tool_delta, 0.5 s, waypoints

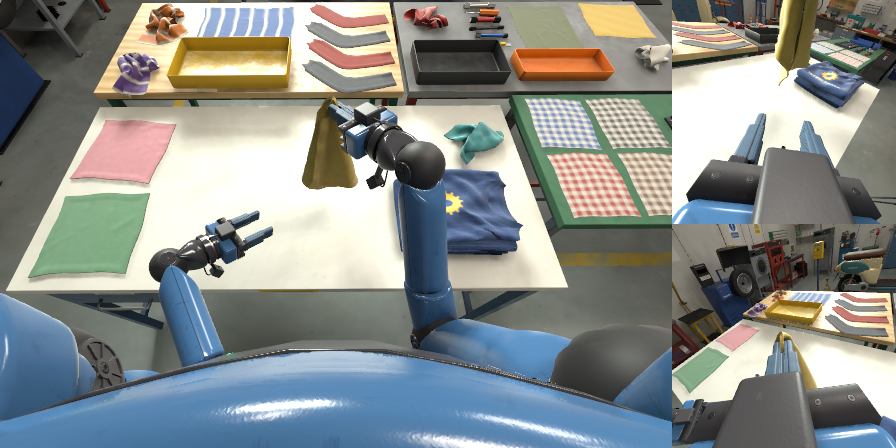R 4 423 476, -56 23 79, 82 0 57, 3. L -189 677 362, 72 31 61, 65 1 -76, 50. Base. Head 0 62. Camera 1666, 0 88 47, 100 0 0

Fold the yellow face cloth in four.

R500500500500500500497 B500500500
